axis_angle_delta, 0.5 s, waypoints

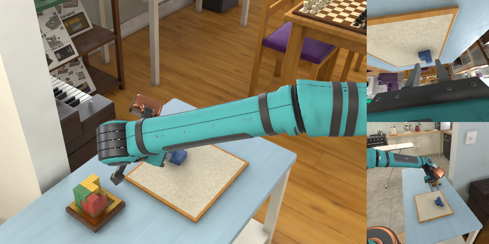R 698 100 84, 5 -71 -71, 100 7 0, 37. Camera 240 717 808, 41 -66 -63, -84 -55 2

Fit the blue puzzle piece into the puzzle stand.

position: 0.2 -4.1 -4.2; rotation: -0.12 0.12 0.99 0.5
